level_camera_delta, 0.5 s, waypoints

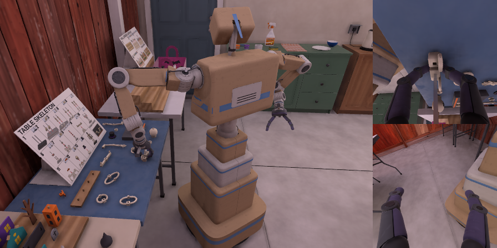R 575 827 1281, -16 51 -85, -91 26 33, 126, tips 0 -74 146, 0 74 147. L -232 863 1065, 4 94 34, -99 0 12, 17, tips 0 18 146, 0 -16 147. Base. Camera 881, 0 53 85, 100 1 0

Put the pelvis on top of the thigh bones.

R500500500500500500500i500500500 L495465515501500500483t500482492i500526487 B500500501
